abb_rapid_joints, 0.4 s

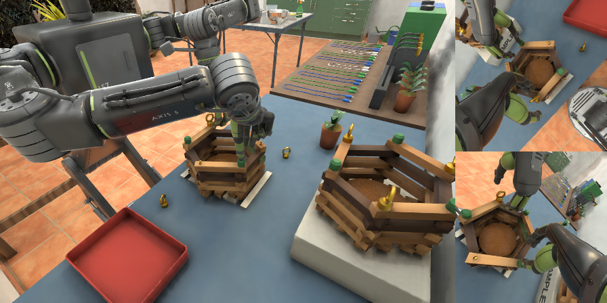R joints 90 16 -80 61 115 -79 -57, 539 2 148, 1 -1 -100, -19 98 -2, 33, tips 15 23 125, 23 71 125, 7 71 126, -10 40 66, -22 39 60. L joints 106 35 -93 118 89 -83 68, 382 74 151, -34 9 -94, -90 26 35, 50, tips 15 -14 124, 24 -79 126, 6 -79 125, -10 -40 66, -21 -39 60. Torso joints 389. Base. Camera 758 -377 482, -46 64 -62, 83 56 -3
T_ROB_R: MoveAbsJ [90.0,15.5,-79.5,60.7,114.6,-78.5,-57.0], vmax, fine, tool0;
T_ROB_R: g_MoveTo 33.5;
T_ROB_R: Set_thumb [15.1,22.6,124.6];
T_ROB_R: Set_index [23.4,71.1,125.2];
T_ROB_R: Set_middle [6.6,71.0,125.7];
T_ROB_R: Set_ring [-9.7,40.0,66.0];
T_ROB_R: Set_little [-21.6,39.3,59.9];
T_ROB_L: MoveAbsJ [106.0,35.0,-93.2,118.2,89.4,-82.6,67.8], vmax, fine, tool0;
T_ROB_L: g_MoveTo 49.8;
T_ROB_L: Set_thumb [14.9,-14.4,124.3];
T_ROB_L: Set_index [23.9,-79.2,125.5];
T_ROB_L: Set_middle [6.2,-79.1,125.2];
T_ROB_L: Set_ring [-9.9,-40.1,66.1];
T_ROB_L: Set_little [-21.4,-38.8,59.7];
Set_torso [388.9];
Set_base [0.0,0.0,0.0];

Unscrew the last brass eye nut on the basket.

T_ROB_R: MoveAbsJ [89.1,15.8,-79.6,60.8,114.7,-78.1,-57.5], vmax, fine, tool0;
T_ROB_R: g_MoveTo 33.2;
T_ROB_R: Set_thumb [16.8,22.5,124.3];
T_ROB_R: Set_index [23.4,71.5,125.3];
T_ROB_R: Set_middle [6.6,70.9,125.8];
T_ROB_R: Set_ring [-9.7,40.0,66.2];
T_ROB_R: Set_little [-21.4,39.1,59.3];
T_ROB_L: MoveAbsJ [100.2,35.5,-87.7,112.8,99.2,-77.7,7.7], vmax, fine, tool0;
T_ROB_L: g_MoveTo 40.5;
T_ROB_L: Set_thumb [14.9,-19.4,124.3];
T_ROB_L: Set_index [23.9,-74.2,125.5];
T_ROB_L: Set_middle [6.2,-74.1,125.2];
T_ROB_L: Set_little [-21.2,-38.9,59.8];
Set_base [0.0,-0.1,0.0];
